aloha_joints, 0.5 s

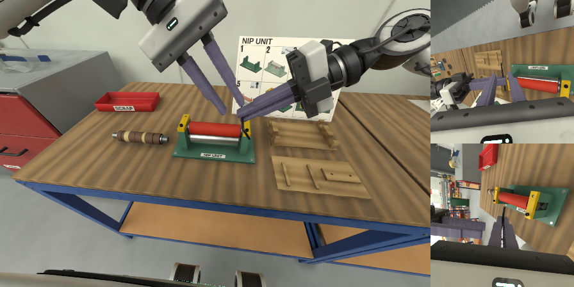R joints 108 51 -96 105 -39 53 42, 444 -31 178, 0 82 -57, -1 -57 -82, 5. L joints 110 35 -77 98 -57 79 -110, 413 3 224, 0 -56 -83, 0 83 -56, 30. Torso joints 205. Base. Head 6 46. Camera 150 8 375, 69 7 -72, 10 -100 0
[1.918, 0.606, -1.343, 1.713, -0.996, 1.374, -1.917, 0.23, 1.893, 0.897, -1.676, 1.826, -0.673, 0.919, 0.731, 0.04, 0.205, 0.000, 0.000, 0.000, 0.098, 0.798]

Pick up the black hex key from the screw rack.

[1.883, 0.578, -1.394, 1.759, -1.047, 1.284, -1.892, 0.23, 1.892, 0.897, -1.677, 1.827, -0.674, 0.918, 0.730, 0.00, 0.205, 0.000, 0.000, 0.000, 0.098, 0.798]
